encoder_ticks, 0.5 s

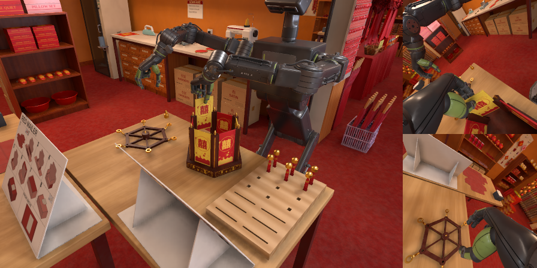R joints 126 66 -117 101 71 -76 67, 523 -399 244, 1 1 -100, 86 -51 0, 52, tips 15 13 124, 24 81 126, 6 80 125, -10 40 66, -21 39 59. L joints 96 6 -86 72 123 -65 -44, 440 -137 219, -5 -7 -100, 28 96 -8, 0, tips 15 -41 123, 22 -54 125, 4 -55 124, -10 -40 66, -22 -39 60. Torso joints 409. Base. Camera 1169 531 626, -63 -59 -50, -68 73 0
3481,2795,717,3203,2860,1178,2806,52,15,13,124,24,81,126,6,80,125,-10,40,66,-21,39,59,3137,2119,1073,2871,3447,1303,1544,0,15,-41,123,22,-54,125,4,-55,124,-10,-40,66,-22,-39,60,409,0,0,2048

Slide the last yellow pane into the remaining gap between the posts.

3482,2795,717,3203,2861,1176,2805,52,15,13,124,24,81,126,6,81,125,-10,40,66,-21,39,59,3065,2126,1025,2890,3411,1372,1509,0,17,-60,114,20,-42,120,4,-49,121,-10,-40,65,-21,-39,60,408,0,0,2048
